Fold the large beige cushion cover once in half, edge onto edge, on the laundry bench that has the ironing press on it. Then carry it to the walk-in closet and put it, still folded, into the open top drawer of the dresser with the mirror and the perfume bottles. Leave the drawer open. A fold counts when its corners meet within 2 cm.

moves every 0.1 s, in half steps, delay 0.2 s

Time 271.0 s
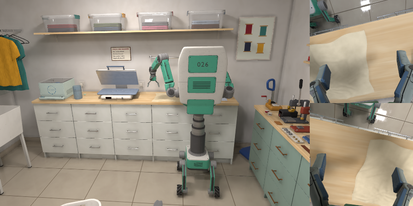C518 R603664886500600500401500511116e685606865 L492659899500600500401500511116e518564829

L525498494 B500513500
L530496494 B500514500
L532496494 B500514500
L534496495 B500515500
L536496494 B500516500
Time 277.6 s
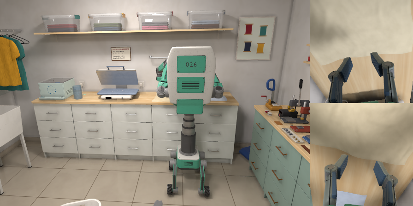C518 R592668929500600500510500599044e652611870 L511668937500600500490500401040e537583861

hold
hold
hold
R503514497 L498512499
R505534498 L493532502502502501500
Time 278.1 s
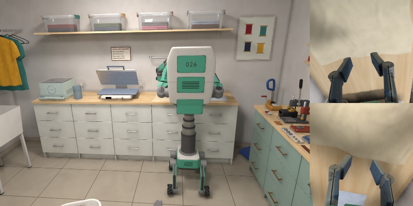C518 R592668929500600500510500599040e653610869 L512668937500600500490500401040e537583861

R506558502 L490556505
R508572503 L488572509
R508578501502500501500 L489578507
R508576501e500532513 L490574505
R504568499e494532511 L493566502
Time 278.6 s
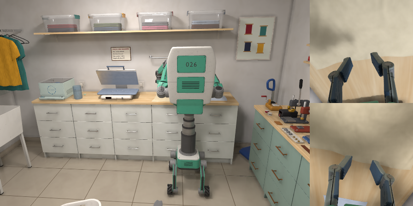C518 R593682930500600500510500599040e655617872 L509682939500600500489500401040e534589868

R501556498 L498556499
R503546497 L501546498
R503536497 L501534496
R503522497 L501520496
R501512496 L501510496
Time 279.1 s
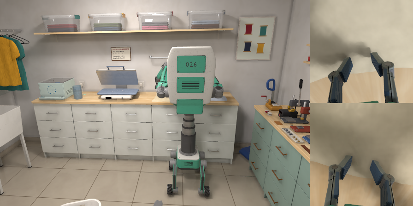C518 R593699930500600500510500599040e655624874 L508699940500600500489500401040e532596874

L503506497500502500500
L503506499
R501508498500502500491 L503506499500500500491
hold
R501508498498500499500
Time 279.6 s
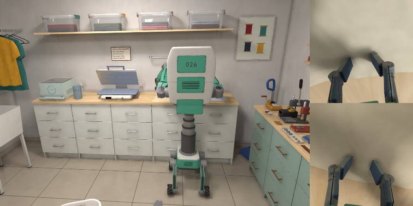C518 R593700930500600501511499599040e655624875 L508701940500600501488500401040e532596874

hold
hold
hold
R501508496500500500493 L501506498500500500493
hold
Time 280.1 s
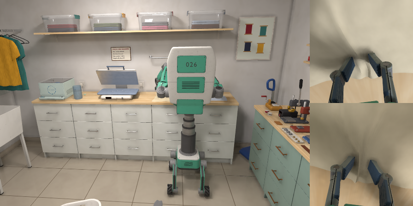C518 R593700930500600501511499599032e654625875 L508700940500600501489501401032e532596874

hold
hold
R503508499498498499492 L503506499500500500493
hold
L501504498
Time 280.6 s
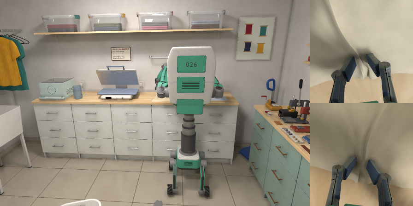C518 R593700930500600501511499599021e654625875 L508701940500600501489501401021e532596874

hold
R501506496500500500493 L501504498500500500492
hold
hold
hold
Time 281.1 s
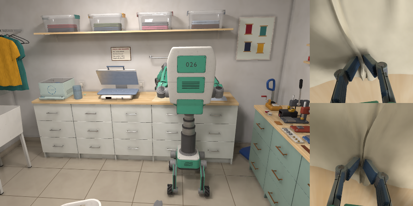C518 R593701930500600501511499599011e655624875 L508701940500600501488501401011e532596874

R503506499498500499494 L501504498500500500494
R503506499498500499494 L503504499500500500494
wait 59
R503498499 L503498499
hold
L501498498
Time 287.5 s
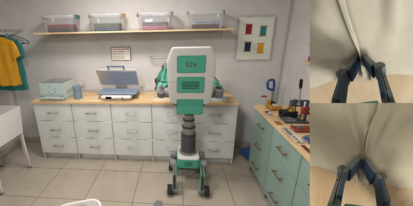C518 R593701930500600500511500599004e654625875 L508701940500600501488501401004e532596874

hold
L501496498
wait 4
R501498498500500500503 L503498497500500500504
hold
R501498496500500500495 L501496498500500500495
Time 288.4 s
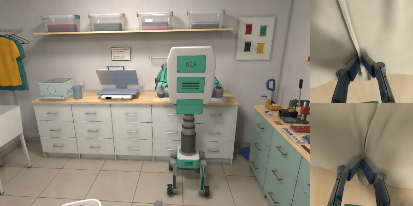C518 R593701930500600500511500599004e654624875 L508701940500600501488501401003e532596874

hold
hold
hold
hold
hold
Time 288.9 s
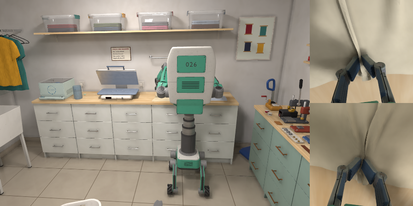C518 R593701930500600500511500599004e654624875 L508701940500600501488501401003e532596874

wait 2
R504490501504500501500 L502490501502500501500
R504480508508500501500 L502480507506500500500
R505458515513500498500 L504456514511500500500
R505438521516500497500 L503436520515500499500
R506424525518500498500 L504424525518500498500
R508424526520500498500 L505422527520500498500
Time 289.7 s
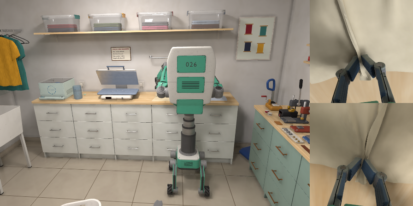C518 R594697932500600505511495599004e655621874 L508697942501600505489505401003e532593872

R507424528520502498500 L505422529520500498500
R507424528520502498500 L505424527520500498500
R507422528520500498500 L503424529518498498500
R506422530518500498500 L505422529518500498500
R508424532518500498500 L504422531518500498500
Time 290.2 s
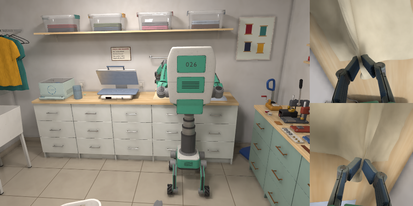C518 R595675941502597524511476596004e655609869 L509674951502597524489524404003e530583864

R506424532518500498500 L504424531517500500500
R506426530516500497500 L506424532515500499500
R507428528516500497500 L505426529515500499500
R505442510513500498500 L502440511513500498500
R502462488511500500500 L500462487511500498500
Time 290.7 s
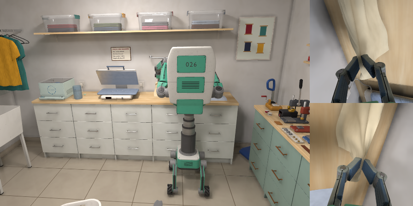C518 R596654950504592539510461592004e651604866 L510654960504592538490538408003e529579859

R499498461504500499500 L497498461504500499500
R497532444498500499500e520484490 L495530443497500501500
R497550437494500500500e522490493 L494550439493500502500
R496552439491500501500e520498498 L494552439491500501500
R496554439489500502500e516502502 L494552439489500500500
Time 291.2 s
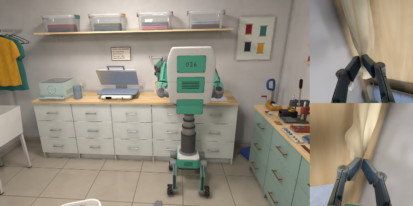C518 R595653943505590543510457590004e656597862 L509653952504591542490542410003e529573852

R496554439487500502500 L493550440489500502500
R496554439485500501500 L495552441486500504500e513508507
R496556439484500503500 L495554441484500503500
R495558441482500502500 L495556441482500502500
R495558441482502502500 L495556443482500502500
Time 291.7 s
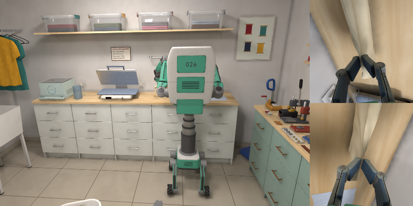C518 R593668927503594533510467594004e661598862 L507669937503595532489532406003e530572850

R495558443482502502500 L493556442482500502500
R495556443480500502500 L495554443482500502500
R495556441480500503500 L495554443482500504500
R495554441482500504500 L495554443482498504500
R497552442484500503500 L493550440482498502500
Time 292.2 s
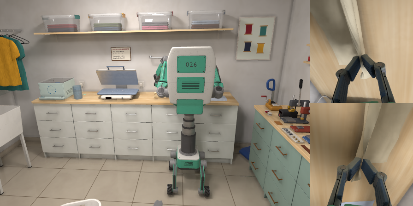C518 R592685912502599517511483598004e662603866 L505685921502599516489516402003e530575854

R495546441485500501500 L493546440485500501500
R495538447487500502500 L495536447489500502500
R496528456491500501500 L496526458490500503500
R500518470494500500500 L498516470493500502500
R500508481496500501536 L498508480496500501537
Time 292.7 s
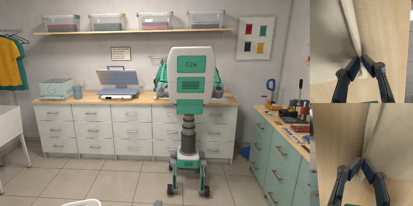C518 R590698897500600503512497599004e662608868 L504698907500600502489502401003e530578858

R501502490 L500502489
hold
hold
hold
hold
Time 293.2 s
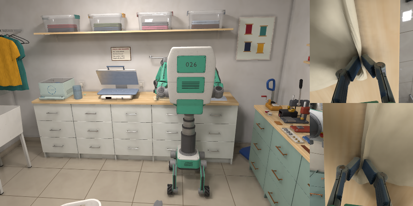C518 R590700894500600501512499599016e663609869 L503700903500600499489499401009e530578858

R501496496
R500490489 L501488490
R500478483 L500476483
R500458483 L500458481
R500440489 L503440486
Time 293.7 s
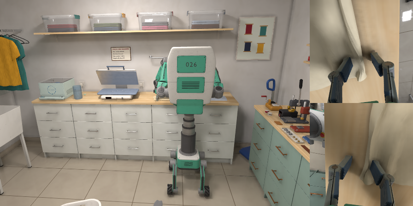C518 R590699893500600500512500599040e663608868 L503699902499600499489499401040e530577856

R499424504e503470484 L507422505
R497414520 L512414519
R496412530 L513414528
R495420532 L517418531
R496438528 L515436529
